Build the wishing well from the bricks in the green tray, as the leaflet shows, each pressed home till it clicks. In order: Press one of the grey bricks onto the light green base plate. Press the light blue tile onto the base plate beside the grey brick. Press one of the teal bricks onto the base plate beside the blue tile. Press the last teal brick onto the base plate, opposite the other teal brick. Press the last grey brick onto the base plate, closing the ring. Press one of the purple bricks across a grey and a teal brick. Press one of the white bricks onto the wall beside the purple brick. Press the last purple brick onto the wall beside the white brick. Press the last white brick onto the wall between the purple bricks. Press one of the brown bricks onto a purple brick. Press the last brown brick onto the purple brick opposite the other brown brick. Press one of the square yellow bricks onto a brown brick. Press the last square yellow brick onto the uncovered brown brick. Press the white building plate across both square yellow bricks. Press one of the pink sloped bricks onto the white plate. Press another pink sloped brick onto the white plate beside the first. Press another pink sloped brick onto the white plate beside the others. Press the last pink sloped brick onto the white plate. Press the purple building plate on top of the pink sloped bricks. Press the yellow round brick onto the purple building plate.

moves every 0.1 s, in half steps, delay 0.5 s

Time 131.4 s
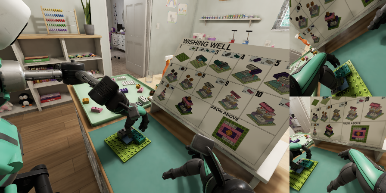C528 R529581303451572550571500570096t515488623i521606624m504606625r487607622l472604602e492532191 L496585336499600499428498430043t515483624i523424625m506424625r490458560l478460555e424547384

L498498501t500503500i501496500m500497500r500500501
L495494507500502500500t500508500i501491500m500491500r500501501
L491490515500506500500t500514500i500486500m500486500
L484482528502510499500i500488500r500501501l501501501
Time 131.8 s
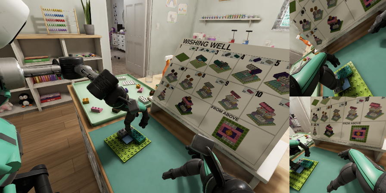C528 R529581303451572550571500570096t515488623i521606624m504606625r487607622l472604602e492532191 L496583336499600499428498430044t515483624i523424625m506424625r490459564l478460557e424543385

L474474541502514499500
L464472558502518499500
L455476573502520499500m500499500
L452490581500518500500e401498552
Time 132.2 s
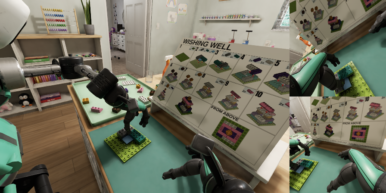C528 R529581303451572550571500570096t515488623i521606624m504606625r487607622l472604602e492532191 L496582338499600499427498432060t515490624i524416625m506415625r490459565l478460559e422542386

L452502585500516500500e395500544
L451506587500516500500
L451504587500516500500
L451504587500516500500
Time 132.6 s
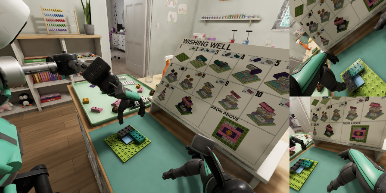C528 R529581303451571550571500570096t515488623i521606624m504606625r487607622l472604602e492532191 L489576350500600500419500441073t515497624i524409625m506409625r490460566l479461560e409541396

L452506588500514500500
L452506588498514501500
L451506587498514501500e408492493
L451504587500516500500
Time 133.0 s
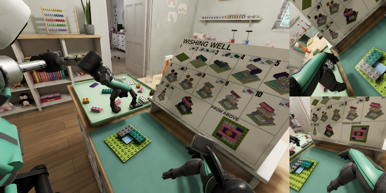C528 R529581303451572550571500570096t515488623i521606624m504606625r487607622l472604602e492532191 L479577366500600500413500451074t515498624i524409625m506409625r490460566l479461560e391542402

L452504585500516500500
L452506585500514500500
L452508585500514500500
L451506587500516500500
